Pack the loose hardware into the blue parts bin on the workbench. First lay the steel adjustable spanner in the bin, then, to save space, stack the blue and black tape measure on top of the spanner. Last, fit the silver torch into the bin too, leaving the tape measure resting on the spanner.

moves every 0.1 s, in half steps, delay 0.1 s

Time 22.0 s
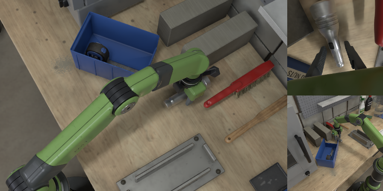C568 R549796374501600500553499415054

hold
R500500500500500500460
R500500500500500500460
R500500500500500500460
R500500500500500500460
R500500500500500500468
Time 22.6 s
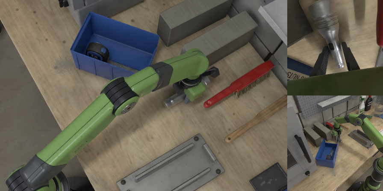C568 R549796374501600500553499415030

hold
hold
hold
R500478500
R500454500
R501424502502500499500
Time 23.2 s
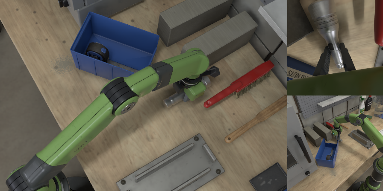C568 R549792374500600500553500415029

R498406501502502499500
R494394506503510501500
R485394511503518503500
R473398521506526505500
R461404529509534503500
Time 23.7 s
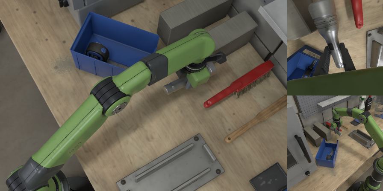C568 R546766376499600503542503410029

R446424542509536503500
R432442552511536503500
R423468557511536503500
R416486561511536503500
R417504563511536503500
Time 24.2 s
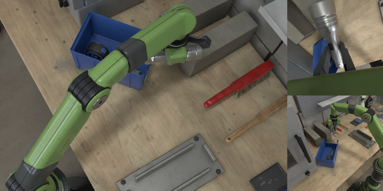C568 R528754389499599512511513401029

R417514563511536501500
R417522563510538499500
R420524560510536499500
R423524557512536498500
R432520552510532499500
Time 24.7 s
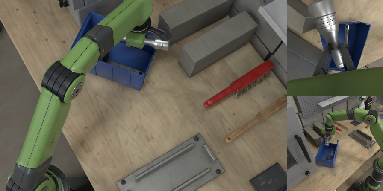C568 R507759405505598521479522405029

R446514542508526500500
R463508528506516498500
R481502514504508499500
hold
hold
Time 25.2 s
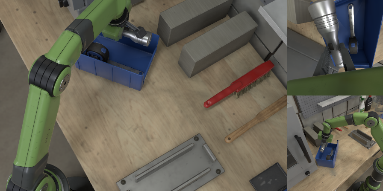C568 R499761412509597525467526409029

hold
R500498500
R500508500
R500528500
R500548500
R498562501
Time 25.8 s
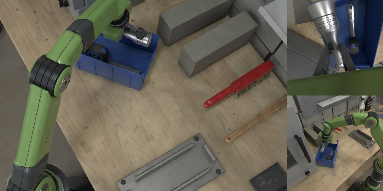C568 R499765412509597524467526409029

R499570498
R499570498
R500570500
R500570500
R500562500
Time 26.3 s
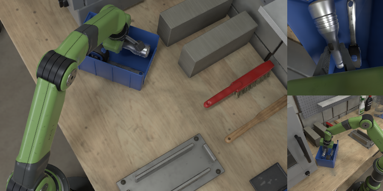C568 R498783412509597524467526409029

R500548500
R500534500
R500524500
R499518498
hold
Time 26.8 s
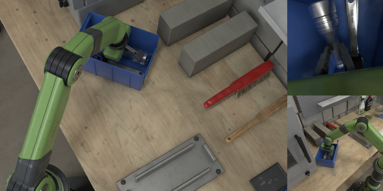C568 R498794412509597524467526409029

hold
R500502500498500501514
R500502500498500501509
hold
R500500500
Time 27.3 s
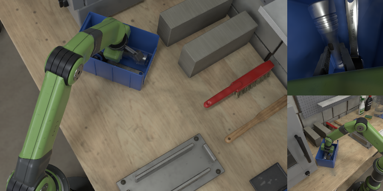C568 R498795412509597524467525409035

R500496500
R500482500
R500462500
R500436500
R500420500500500500512
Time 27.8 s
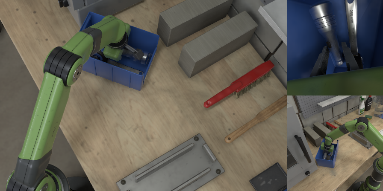C568 R498789412509597524467525409038

R499408498496500501500
R499404496490500503540
R497402490483500507540
R493402483478500509540
R491410478476500510540
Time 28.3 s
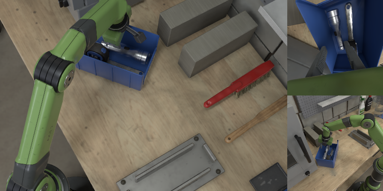C568 R498765410506599516466517407065

R490422474477500507532
R489442472481500506500
R490466476487500504500
R495486485
hold
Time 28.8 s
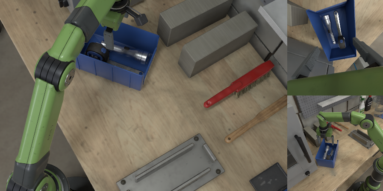C568 R496749404500600500466500406104

hold
hold
hold
hold
hold
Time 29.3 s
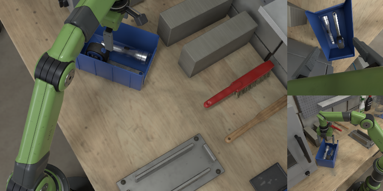C568 R496749404500600500466500406104

hold
hold
hold
hold
hold
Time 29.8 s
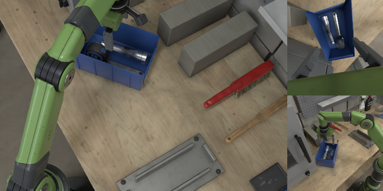C568 R496749404500600500466500406104

done
